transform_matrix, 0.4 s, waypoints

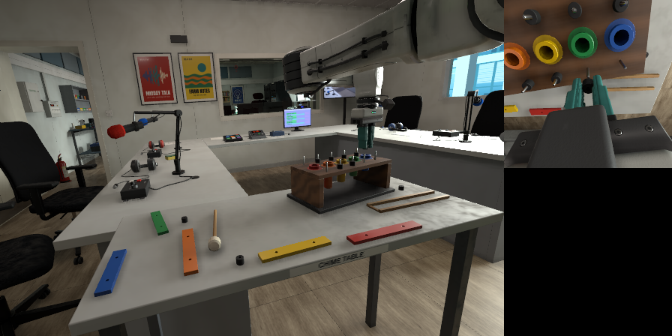R 712 -379 186, -1 0 -100, -22 -98 0, 17. Base. Camera 297 429 340, 77 -59 -25, -62 -78 -6
matrix: 0.976 -0.217 -0.007 0.712 -0.217 -0.976 0.002 -0.379 -0.007 0.000 -1.000 0.186; gripper: 0.017
base: 0.000 0.000 0.000

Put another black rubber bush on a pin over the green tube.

matrix: 0.976 -0.216 -0.004 0.713 -0.216 -0.976 0.001 -0.379 -0.004 0.000 -1.000 0.179; gripper: 0.000
